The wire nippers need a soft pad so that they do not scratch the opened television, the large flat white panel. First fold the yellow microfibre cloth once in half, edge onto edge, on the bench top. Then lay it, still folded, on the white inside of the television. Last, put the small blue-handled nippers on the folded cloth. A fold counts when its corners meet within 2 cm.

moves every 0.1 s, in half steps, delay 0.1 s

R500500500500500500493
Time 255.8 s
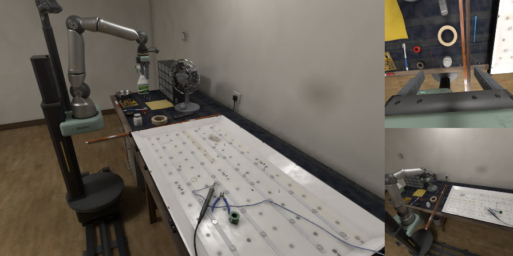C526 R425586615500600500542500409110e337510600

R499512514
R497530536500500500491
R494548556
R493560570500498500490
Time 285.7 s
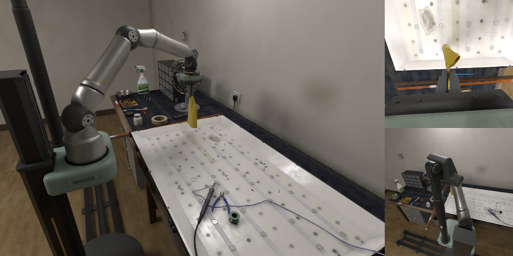C526 R500603561500600500411500455004e434520504

R581516485502504498500
R570514487500504498500
R558512492
R542508492500502500500
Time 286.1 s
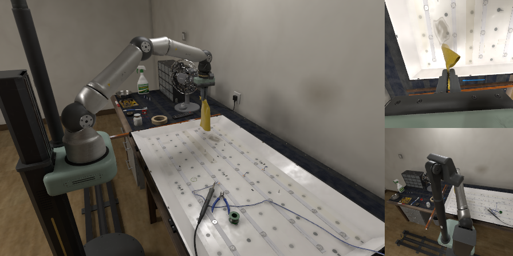C526 R518606558500600500409500458004e446531505

R524506493
R504508496
R490512494
R473516487
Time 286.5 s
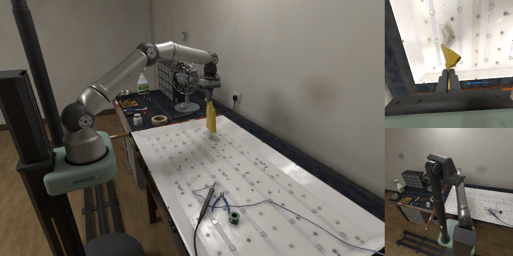C526 R524608556500600500409500458004e451536505

R459522482
R443524476
R433524471
R427522465502500496500
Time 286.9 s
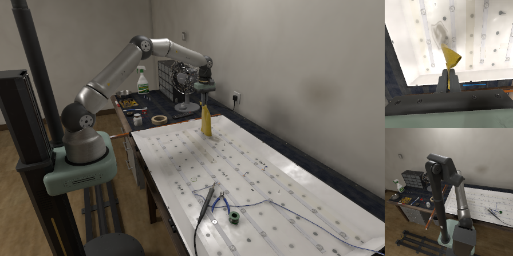C526 R516613552500600500409500458004e444527503

R425522465504500492500
R423522465504500492500
R425528465504500492500
R429540467504500490500
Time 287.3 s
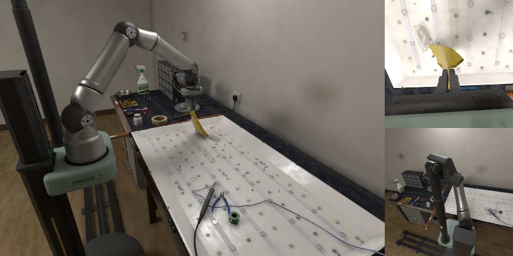C526 R501617546505600502409505458004e432514498

R431552469504500490500
R435564471504502492500
R439574472504502492500
R443578474504500490500
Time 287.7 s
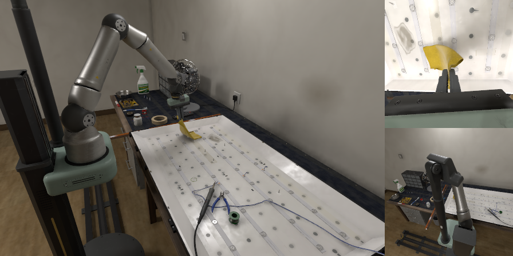C526 R485627538512599505410513459004e423508496

R443578474506500490500
R447574476506500490500
R451566478504500490500
R457548482
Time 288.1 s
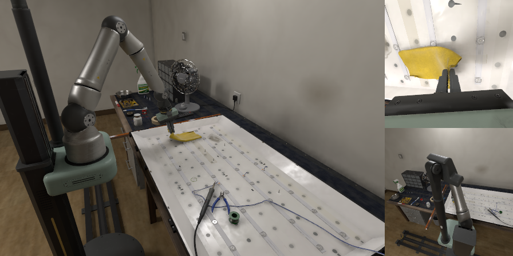C526 R471646532520597509411522460004e422511500

R467530483
R482514491
hold
hold
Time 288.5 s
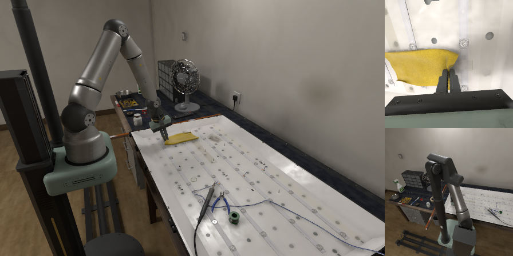C526 R464654529523597510412525460004e422513503

hold
R500498500500500500520
R500496500500500502522
R498490500498500506500
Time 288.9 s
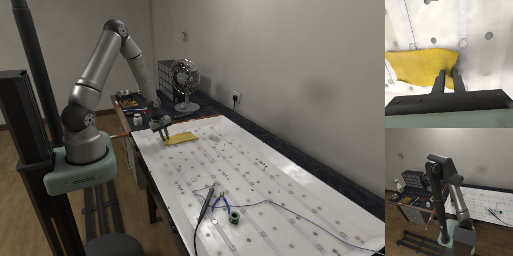C526 R464654529522597510412524460026e422513503

R496482502494500512500
R494470502491500518500
R494464500491500518500
R496476500
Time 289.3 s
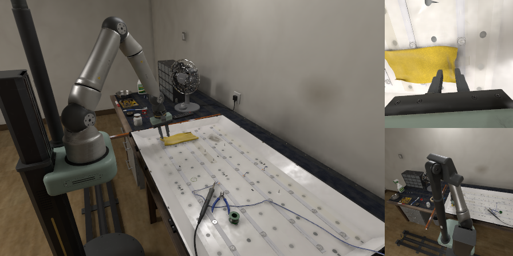C526 R463649529512599505410513459026e421511500

hold
R500500500500500502500
hold
R500500500
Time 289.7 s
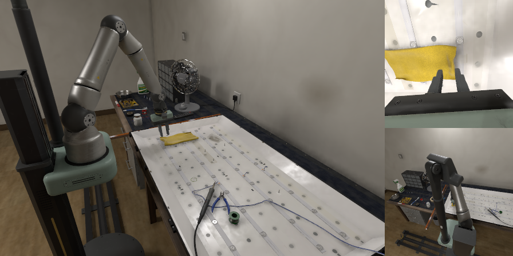C526 R462646529509600504409510459026e421510499

hold
hold
R500502500
hold
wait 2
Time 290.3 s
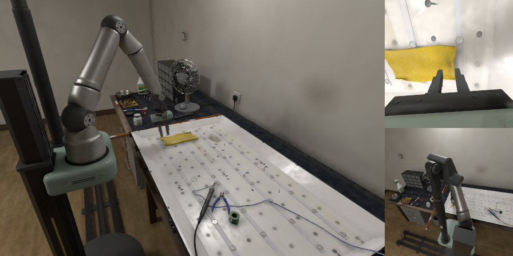C526 R462647529509600504409510459026e421510499

R492502510496486504474
R485506519494472508500
R483512521492468510500
R485518517494468510500
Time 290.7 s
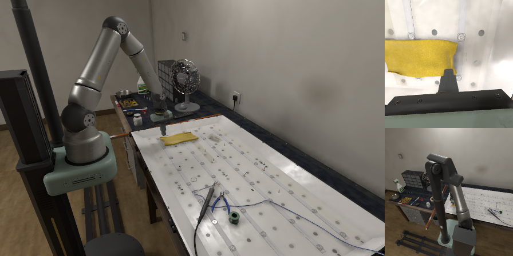C526 R461647531506600503414506449000e422511500

R488526512496472508500
R494528506498478502500
R498526504500488500500
R500520500
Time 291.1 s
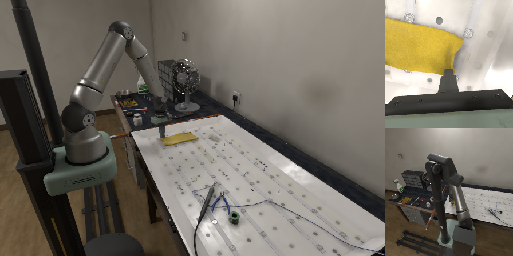C526 R458653534500600500427500431000e427515503

R502514496
R500510498
hold
hold
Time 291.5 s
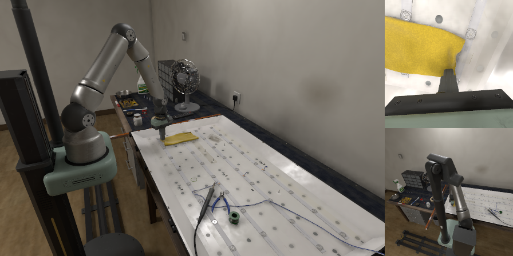C526 R458656534500600500427500431000e428517504

hold
R502472494500494500500
R506440488500486500500
R513422475500478500500
R519424467500468500510
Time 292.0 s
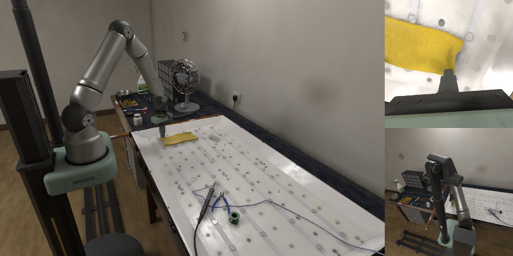C526 R459649532500600500431500428000e427513500

R524444457500464500507
R530470449500464500500
R536488439498464500505
R539496432498462500508
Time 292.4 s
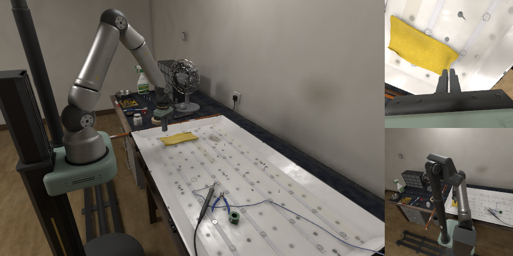C526 R464637523500600500452501412004e426504487

R543498428500462500500
R545500426500464500504
R545500426500464500500
R543500428500464500505
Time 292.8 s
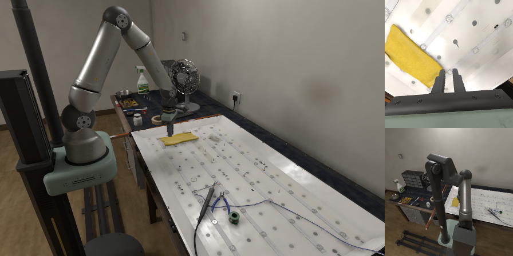C526 R474636507500600500479500402016e432503477

R543500426500464500500
R543500426500464500504
R543498428500464500500
R543498428498462500504
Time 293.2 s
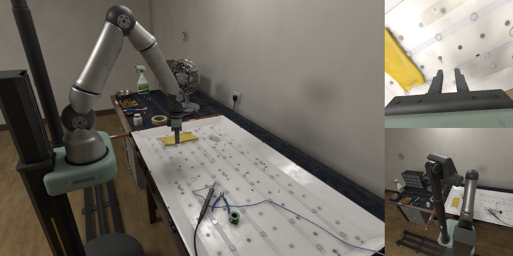C526 R483636491500600501507501400025e439503467

R543500426498462500500
R545500426500464500504
R545500428500464500500
R543500426500464500505e524510445
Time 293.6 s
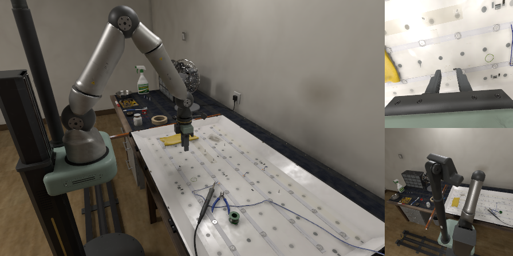C526 R493636475500600500535500406033e444504457

R543500428500464500500
R543500426500464500504
R543498428500462500500
R543498426500462498504
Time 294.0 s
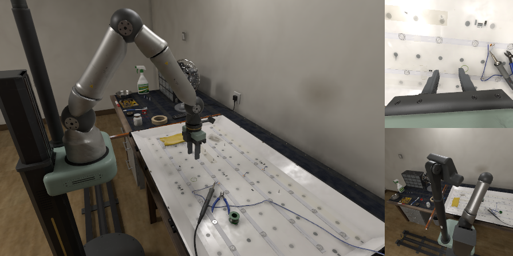C526 R503636458500600500560500420042e449506445

R545500426500464498500
R545500426500464500504
R543500428500464500500
R543500428500464500504
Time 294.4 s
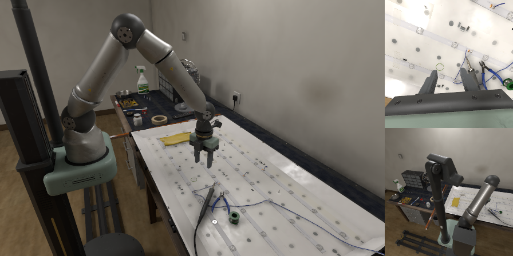C526 R512636442500600501580501440050e453510433

R543498426498464500500
R543500426500464498504
R541500430500464498500
R539500434500466500500
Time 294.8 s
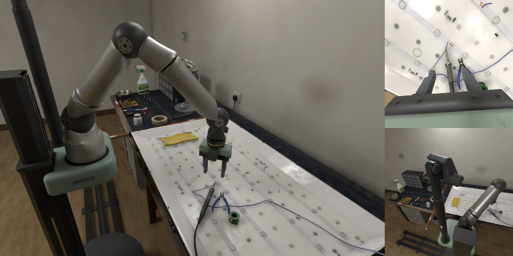C526 R522636426500600500594500465058e456515422

R532500449500474500500
R523500463500482498500
R511500482
R504500494500498500503
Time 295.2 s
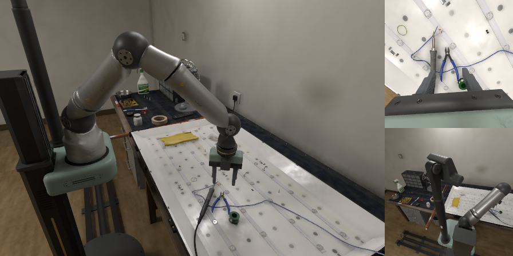C526 R529636414500600501599500485058e458521415

hold
hold
hold
hold
R496526500498502500492
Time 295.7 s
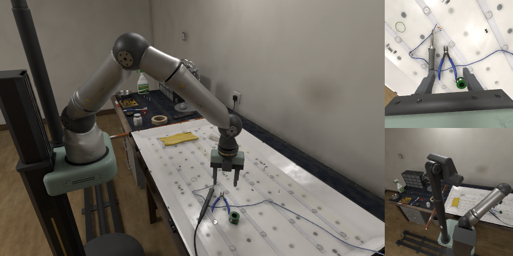C526 R529636413500600501599500486061e458521414

R494552500498506500486
R494560500500506500500
R494556498500504500500
R496550498
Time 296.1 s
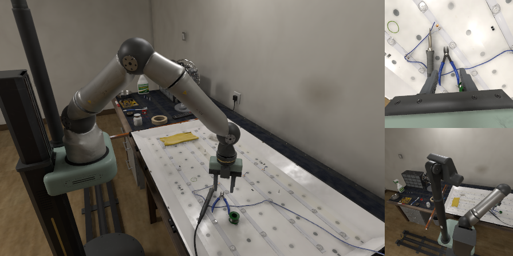C526 R529643413500600500599500483047e462525414

R498544500
R498536500
R500526500
R502514500
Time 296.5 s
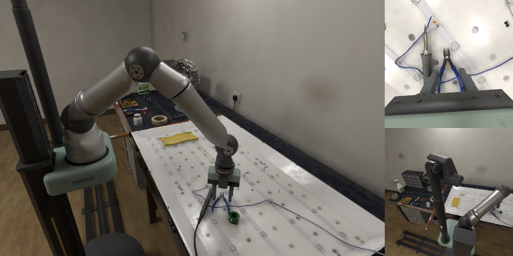C526 R528654413500600500598500482047e466530413

R500508500
hold
R500500500500500500490
R500500500500500500490
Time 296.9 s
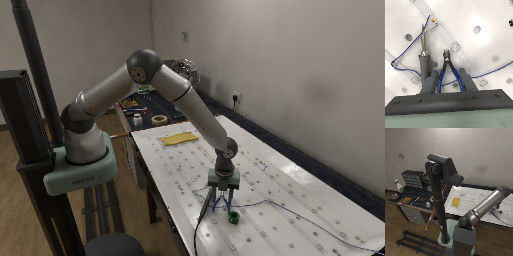C526 R528656413500600500598500482047e467531413

R500500500500500500490
R500500500500500500490
R500500500500500500490
hold
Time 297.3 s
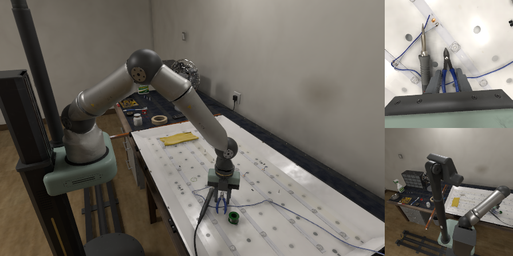C526 R528656413500600500598500482032e467531413

hold
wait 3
R500498502
R498490510
R499480520
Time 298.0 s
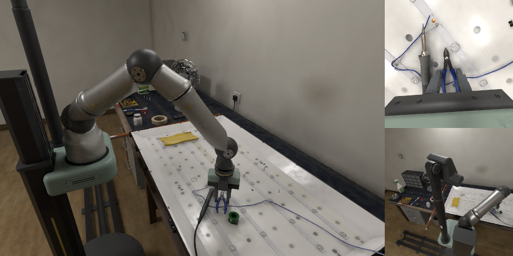C526 R528656413500600500598500482032e467531413

R499470524
R499460522
R501450520
R499446520
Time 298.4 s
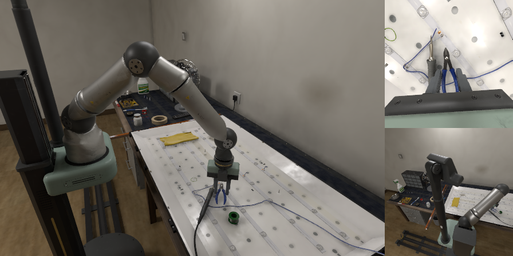C526 R528650418500600500598500482032e464527416

R499466514
hold
hold
hold
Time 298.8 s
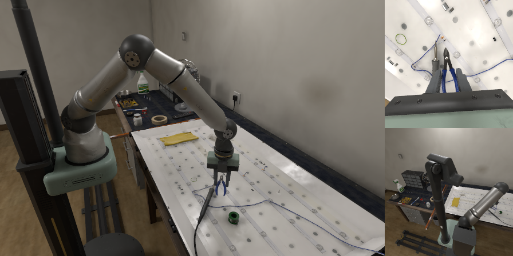C526 R527643420500600500598500482032e461522418

R491498526500508500500
R480498555500514500500
R471498577500518500500
R467500587500520500500
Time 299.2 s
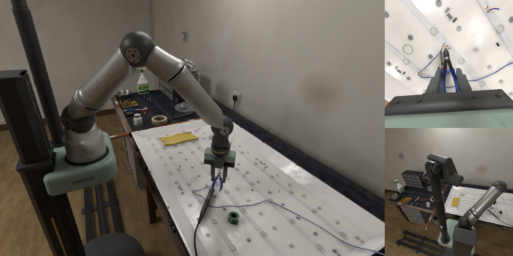C526 R525642429500600500597500475032e461520422

R464500592500520500500
R464498594500522500500
R464498596500522500500
R464498596500522500500
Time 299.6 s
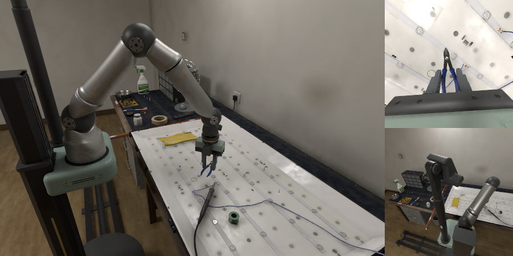C526 R517642449500600500591500459032e459515435

R466498593500522500500
R464500594500522502500
R464500596500522502500
R466498593500522500500
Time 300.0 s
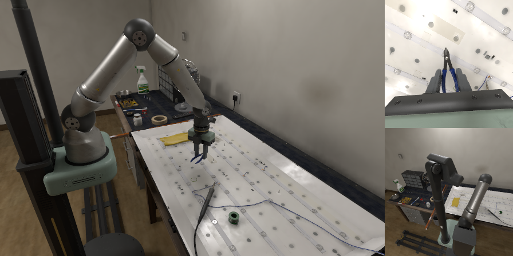C526 R509642470500600500583500444032e457513448

R464498594502522500500
R464498594502522500500
R466498593500520500500
R466500595500520500500
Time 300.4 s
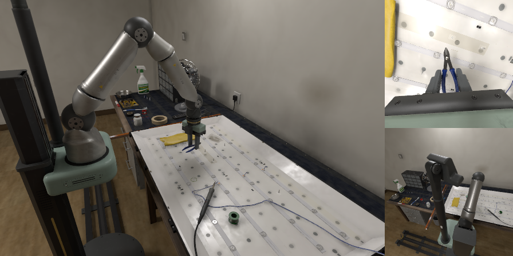C526 R501642491500600500572500431032e454511462

R464500594500522500500
R464498594500522500500
R464498594500522500500
R464500594500522500500e482512553
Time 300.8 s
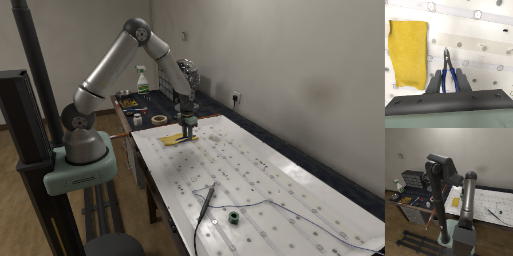C526 R493642512500600500560500420032e449512475

R466502591500522500500e484514551
R467508585500522500500
R475522567502516500500
R484536545502508500500
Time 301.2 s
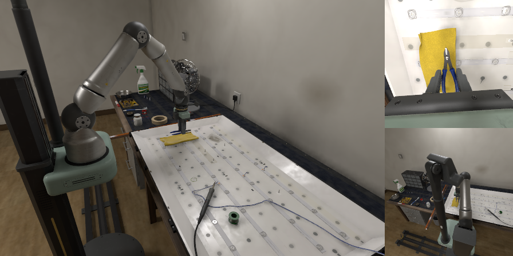C526 R485643532500600500546500411032e445515487

R493544520
R498544506
R502536500
R500528500500500500518
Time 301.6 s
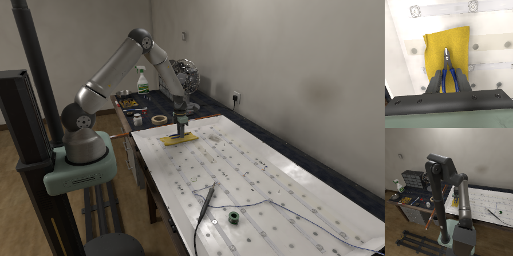C526 R484653536500600500543500410032e447521494

R498516500
hold
hold
hold
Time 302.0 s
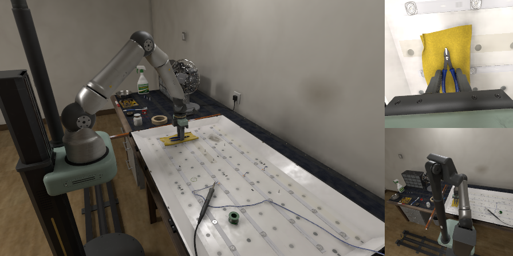C526 R484656536500600500543500410032e449524495

hold
hold
hold
R500472500
R498442498500500500515
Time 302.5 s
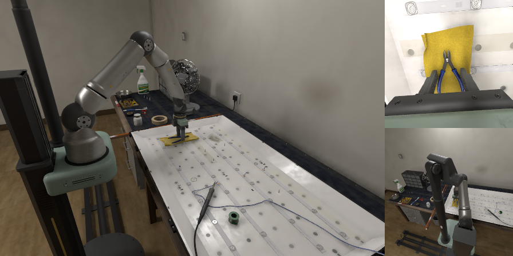C526 R484655536500600500543500410050e449524495

R492420494
R484412493500500500516
R478410491
R476416489498500500509
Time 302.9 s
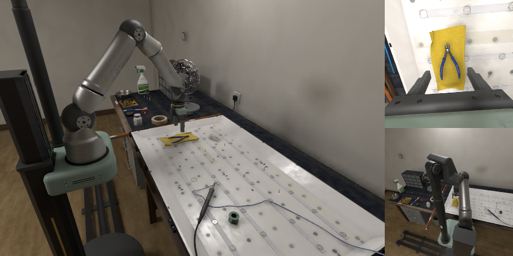C526 R481637535500600501543500410081e442514489

R480432489
R486450493
R492474496
hold
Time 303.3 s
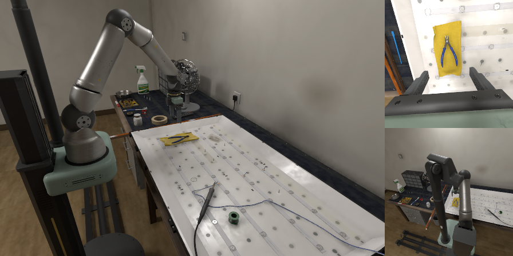C526 R477623533501600500543500410090e433505482

hold
hold
hold
hold
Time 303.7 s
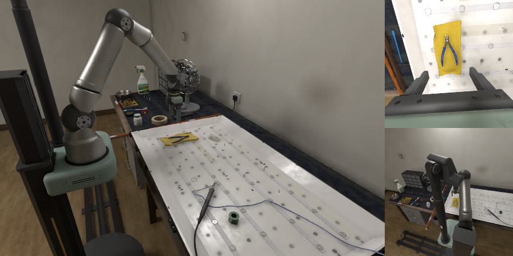C526 R477623533500600500543500410090e432504481

hold
hold
hold
hold
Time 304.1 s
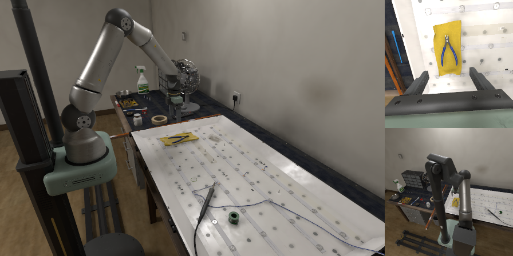C526 R477623533500600500543500410090e432504481

done
